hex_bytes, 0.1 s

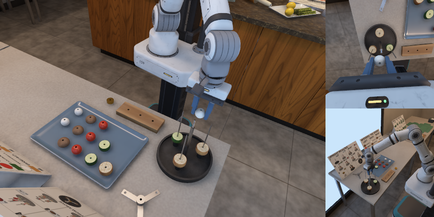R 164 475 481, 0 100 0, -88 0 48, 31. Base. Camera 708, 7 70 71, 99 -10 0

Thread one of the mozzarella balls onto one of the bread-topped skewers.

7C8778822800800800BEA800800800
